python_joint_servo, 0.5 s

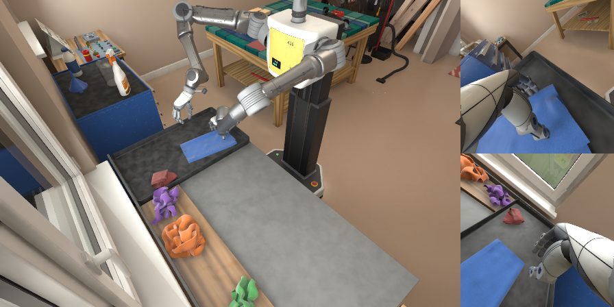R joints 92 64 -125 124 24 -50 114, 605 -228 184, 0 0 -100, 100 0 0, 30, tips 15 28 134, 25 74 135, 7 74 135, -11 74 132. L joints 86 12 -124 84 -36 4 119, 436 -168 33, 0 0 -100, 11 99 0, 84, tips 10 -1 134, 25 -101 135, 6 -101 135, -11 -102 132. Torso joints 796. Base. Camera 1026 860 1061, -37 -59 -72, -81 59 -7
right.servo_j([1.599, 1.123, -2.177, 2.162, 0.411, -0.872, 1.996])
right.gripper.move(0.030)
right.move_thumb(0.015, 0.028, 0.134)
right.move_index(0.025, 0.074, 0.135)
right.move_middle(0.007, 0.074, 0.135)
right.move_ring(-0.011, 0.074, 0.132)
left.servo_j([1.494, 0.211, -2.160, 1.462, -0.622, 0.068, 2.085])
left.gripper.move(0.084)
left.move_thumb(0.010, -0.001, 0.134)
left.move_index(0.025, -0.101, 0.135)
left.move_middle(0.006, -0.101, 0.135)
left.move_ring(-0.011, -0.102, 0.132)
torso.move(0.796)
base.move(0.000, 0.000, 0.000)

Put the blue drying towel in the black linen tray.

right.gripper.move(0.031)
right.move_thumb(0.014, 0.027, 0.134)
right.move_middle(0.007, 0.075, 0.135)
left.servo_j([1.469, 0.228, -2.160, 1.462, -0.631, 0.068, 2.064])
left.gripper.move(0.085)
left.move_ring(-0.011, -0.103, 0.132)
